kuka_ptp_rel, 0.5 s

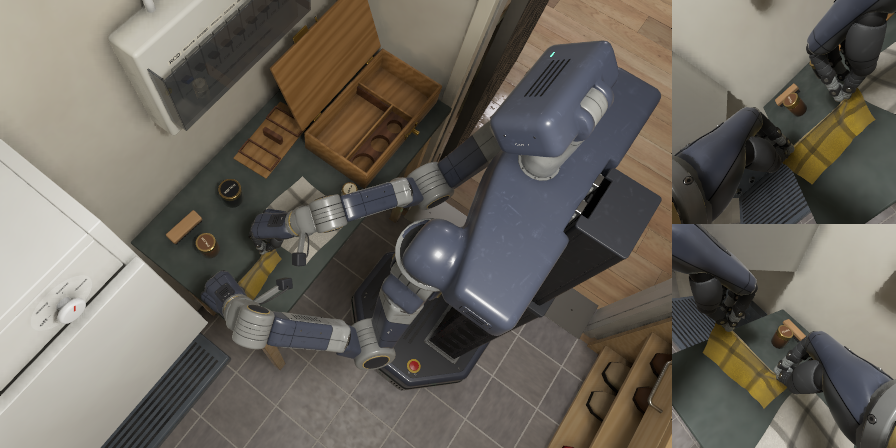R joints -59 46 -6 65 -17 -72 46, 409 312 950, 4 22 -97, 92 37 12, 0, tips 14 45 123, 22 51 126, 5 53 125, -12 47 121, -28 49 110. L joints 85 28 -38 104 51 -92 -38, 400 440 950, 11 -2 -99, -98 17 -11, 0, tips 12 -46 122, 21 -46 124, 4 -50 126, -13 -47 122, -28 -49 110. Torso joints 611. Base. Camera 65 541 2120, 20 -30 -93, -79 -61 3

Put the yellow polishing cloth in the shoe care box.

R: PTP_REL {A1 -0.09, A2 0.33, A3 -0.22, A4 2.13, A5 -0.39, A6 -1.67, A7 -0.42}
L: PTP_REL {A1 -0.16, A2 0.98, A3 1.08, A4 1.67, A5 1.52, A6 -1.12, A7 1.49}
L: GRIP(0.3)
